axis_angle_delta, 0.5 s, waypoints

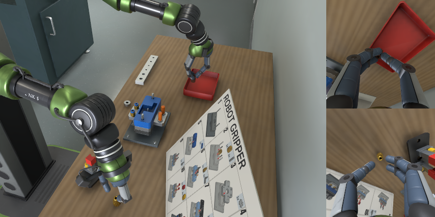R 564 -310 66, -7 5 -100, -82 56 9, 24, tips 0 -21 145, 12 20 146, -12 20 146. L 656 254 73, -8 -5 -100, 87 49 -9, 1, tips 0 9 145, 12 -6 145, -12 -13 147. Base. Camera 770 -655 692, -19 72 -66, 96 28 3

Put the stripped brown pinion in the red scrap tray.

right position: 0.0 0.0 0.0; gripper: 2.4; thumb: 0.0 0.0 0.0; index: 0.0 0.0 0.0; middle: 0.0 0.0 0.0
left position: 1.7 0.2 -3.5; rotation: 0.00 0.03 -1.00 7.1; gripper: 0.0; thumb: 0.0 -0.5 -0.2; index: 0.0 0.1 0.1; middle: 0.0 0.8 -0.3
base: 0.0 0.0 0.0
